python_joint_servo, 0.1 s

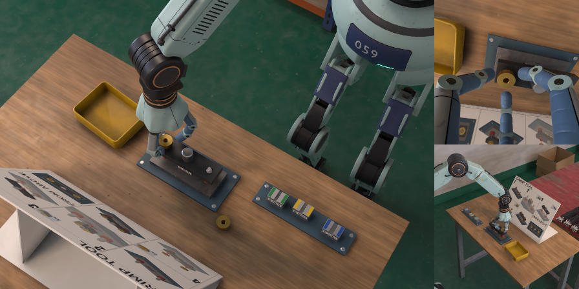R joints 25 46 84 5 43 -100, 506 -247 87, 0 0 -100, 32 95 0, 38, tips 0 -27 146, 24 13 147, -24 13 146. Torso joints 280. Base. Camera 996 180 1191, -42 -26 -87, -54 84 1
arm.servo_j([0.436, 0.796, 1.468, 0.079, 0.757, -1.738])
arm.gripper.move(0.038)
arm.move_thumb(0.000, -0.027, 0.146)
arm.move_index(0.024, 0.013, 0.147)
arm.move_middle(-0.024, 0.013, 0.146)
torso.move(0.280)
base.move(0.000, 0.000, 0.000)

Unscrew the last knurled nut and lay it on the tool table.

arm.servo_j([0.436, 0.798, 1.467, 0.078, 0.757, -1.241])
arm.gripper.move(0.039)
arm.move_thumb(0.000, -0.028, 0.146)
arm.move_index(0.025, 0.014, 0.147)
